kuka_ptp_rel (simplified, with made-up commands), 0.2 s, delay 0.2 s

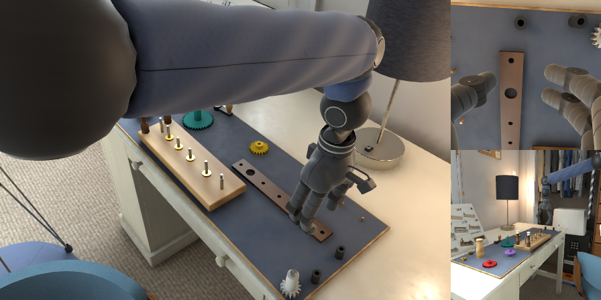R joints 103 58 -121 84 -71 9 -75, 785 -589 94, -1 1 -100, -98 -19 0, 53, tips 0 -45 177, 15 31 178, -15 31 178. Torso joints 706. Base. Camera 402 -949 701, 33 67 -66, 89 -45 -1

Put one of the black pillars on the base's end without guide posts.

PTP_REL {A1 -0.58, A2 -0.62, A3 -0.19, A4 -3.42, A5 0.18, A6 1.12, A7 -2.53}
GRIP(27.5)
SET_thumb({thumb_x 0.0, thumb_y 8.4, thumb_z 0.0})
SET_index({index_x 0.0, index_y -2.4, index_z 0.0})
SET_middle({middle_x 0.0, middle_y -2.4, middle_z 0.0})
